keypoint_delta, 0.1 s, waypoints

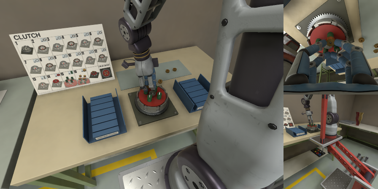R 37 395 392, 23 97 -3, 16 0 99, 18, tips 18 -17 147, 18 17 146, -18 4 142, -18 -6 142. Base. Head -19 49. Camera 1374, 0 76 65, 100 0 0

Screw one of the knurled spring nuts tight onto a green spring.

R506499510450501485480501429t500522490i500474488m500487493r500515492 B500500500 E498500
